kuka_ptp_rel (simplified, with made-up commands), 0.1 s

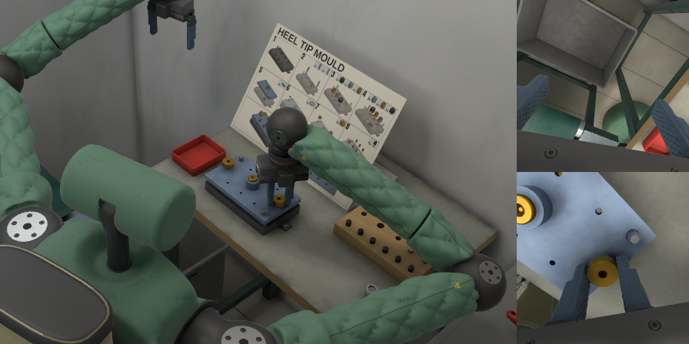R joints 84 33 -65 127 -81 110 -128, 549 -40 68, 0 0 -100, 68 -74 -1, 29. L joints 95 56 -68 90 93 -116 34, 797 453 189, 0 0 -100, 0 -100 0, 110. Torso joints 440. Camera -594 -631 1283, 65 37 -66, 54 -84 6

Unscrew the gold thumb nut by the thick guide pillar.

R: PTP_REL {A1 -0.05, A2 0.07, A3 0.06, A4 0.01, A5 0.00, A6 0.03, A7 -0.81}
R: GRIP(24.5)
